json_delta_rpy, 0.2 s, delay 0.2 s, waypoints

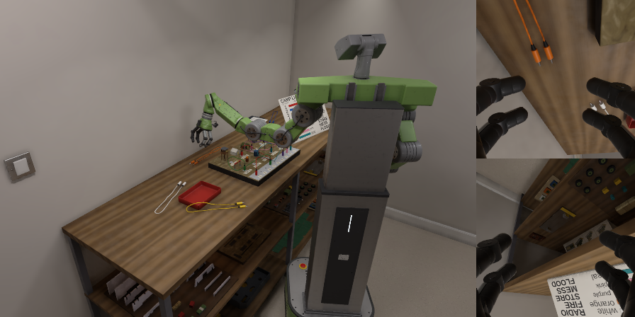R 501 -116 76, 56 10 -82, -17 98 0, 90, tips 18 -53 146, 18 53 147, -18 52 147, -18 -53 147. L 288 753 126, -27 27 -92, -71 -70 0, 58, tips 18 37 137, 18 -37 137, -18 -37 138, -18 37 138. Base. Camera -1374 388 921, 88 8 -47, 9 -100 0

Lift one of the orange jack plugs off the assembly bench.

{"right": {"position": {"x": 0.1, "y": -0.2, "z": -37.5}, "rotation": {"roll": -0.1, "pitch": 0.1, "yaw": 0.0}, "thumb": {"thumb_x": 0.0, "thumb_y": -0.5, "thumb_z": 0.0}, "index": {"index_x": 0.0, "index_y": 0.3, "index_z": 0.0}, "middle": {"middle_x": 0.0, "middle_y": -0.6, "middle_z": -0.1}, "ring": {"ring_x": 0.0, "ring_y": -1.1, "ring_z": -1.0}}, "left": {"position": {"x": 0.2, "y": 0.0, "z": -37.0}, "rotation": {"roll": 0.2, "pitch": 0.3, "yaw": -0.6}, "thumb": {"thumb_x": 0.0, "thumb_y": -0.4, "thumb_z": 0.7}, "index": {"index_x": 0.0, "index_y": -0.8, "index_z": 0.6}, "middle": {"middle_x": 0.0, "middle_y": -0.5, "middle_z": 0.5}, "ring": {"ring_x": 0.0, "ring_y": 0.1, "ring_z": -0.1}}, "base": {"forward": -0.1, "left": 0.3, "turn_left": -0.1}}
